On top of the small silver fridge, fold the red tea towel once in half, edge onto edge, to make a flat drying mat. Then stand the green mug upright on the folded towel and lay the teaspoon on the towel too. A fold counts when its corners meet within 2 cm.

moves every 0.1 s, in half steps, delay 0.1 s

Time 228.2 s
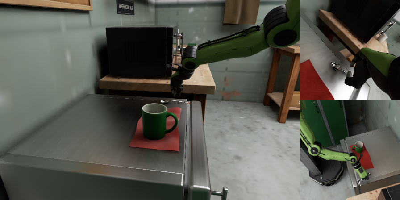C522 R529583460495600503483496598008t518530606i518564608m506544574r490541566e595509398

hold
R500500500
R500502500
hold
R500504500e500506500
R500506500e502508500
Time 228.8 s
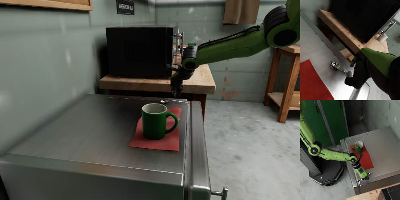C522 R529583461495600503483496598008t518530606i518564608m506544574r490541566e595509398

R500506500e502508500
R500506500e500508500
R500508500e500508500
R500510498e500510500
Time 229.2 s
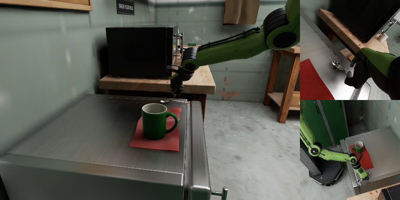C522 R529585461495600503483496598008t518530606i518564608m506544574r490541566e595511398

R500510498e500510500
R500510500e500510500
R500508500e500510500
R500508500e500510500
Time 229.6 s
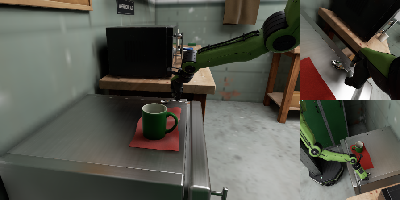C522 R529587461495600503483496598008t518530606i518564608m506544574r490541566e595512398

R500510500e500510500
R500510500e500512500
R500510498e500510500
R500508500e500510500
